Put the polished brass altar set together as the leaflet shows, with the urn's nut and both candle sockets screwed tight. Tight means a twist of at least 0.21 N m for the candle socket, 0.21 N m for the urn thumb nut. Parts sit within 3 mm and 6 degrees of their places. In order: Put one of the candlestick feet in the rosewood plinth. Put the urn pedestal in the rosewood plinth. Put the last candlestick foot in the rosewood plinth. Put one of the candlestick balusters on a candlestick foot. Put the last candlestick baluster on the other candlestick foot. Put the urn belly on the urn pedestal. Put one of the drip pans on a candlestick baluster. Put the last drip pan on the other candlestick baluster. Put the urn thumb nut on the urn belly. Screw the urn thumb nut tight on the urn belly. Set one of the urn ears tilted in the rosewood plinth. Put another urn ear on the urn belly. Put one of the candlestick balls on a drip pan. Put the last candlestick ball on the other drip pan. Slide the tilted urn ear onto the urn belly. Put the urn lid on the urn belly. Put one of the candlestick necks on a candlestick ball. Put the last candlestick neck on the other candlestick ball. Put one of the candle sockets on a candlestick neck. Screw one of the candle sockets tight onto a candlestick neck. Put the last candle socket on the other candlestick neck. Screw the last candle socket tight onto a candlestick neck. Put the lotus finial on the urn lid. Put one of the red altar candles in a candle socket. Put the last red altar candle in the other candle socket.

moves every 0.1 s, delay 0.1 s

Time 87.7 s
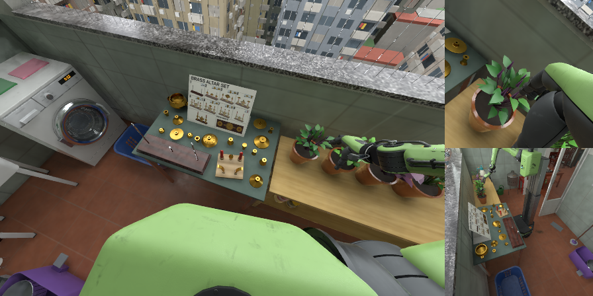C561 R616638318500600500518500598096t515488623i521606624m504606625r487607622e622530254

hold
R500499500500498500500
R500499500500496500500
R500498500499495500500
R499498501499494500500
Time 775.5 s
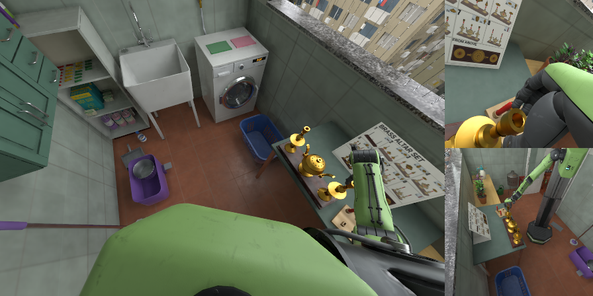C561 R651669294499599488597498475034t515522624i524572625m506571625r490540566e597612240

R498501504488460500500t500503500i500495500m500495500
R498501502493474499500t500503500i499500500m500501500
R499500501498491499500t500503500i500501500m500501500
R499500501502506500500t500499500i500499500m500499500
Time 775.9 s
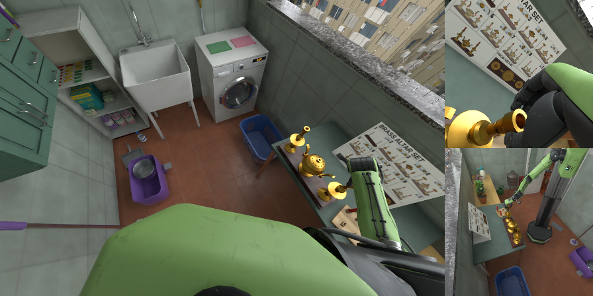C561 R650669295509596475597497524029t515526624i523570626m506569625r490540566e598612232

R500500500505517501500t501515496i499489498m500490497r500500498
R501500499508526501500t503531488i498481495m499482493r500500497
R501500498510534500500t505541481i497477492m499477490
R500499497511538499500r500500497
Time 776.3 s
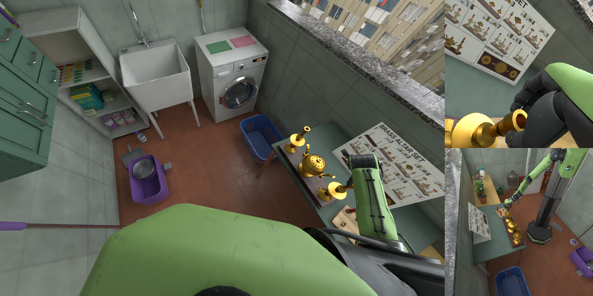C561 R651669295502598482600498496024t515528624i524567625m506567625r490540564e598612234

R499499497511539498500t505540481i497478492r500500497
R499499497509540497500
R499500498507540497500m499478491r500500497
R498500498504541498500t505540480
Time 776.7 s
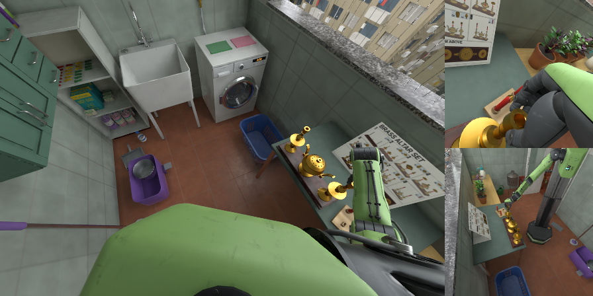C561 R651669295499600497582499442023t515529624i525566625m506567625r490540561e597612243

R498500499502541498500t505539482i496479493m499480492r500501497
R498500499500537499500t501520494i498490497m500490497r500501500
R498500500499530500500t499500500i501500500m501500500r500500502
R498500499499521500500t499498500i501501500m501502500
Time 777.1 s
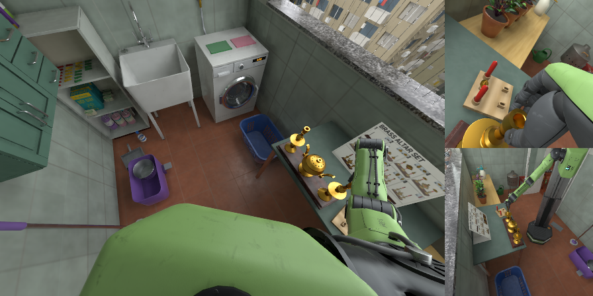C561 R651669294500600500539500408024t517528624i524567626m505567625r490541559e596608258

R497500499499511500500t499498500i500502500m500503500
R498500499500500500500t499497500i499503500m500504500
R500499500501490500500t499494499i499506499m500506500r500500501
R501499499501476500500t499494500i499505499m500503500r500500503
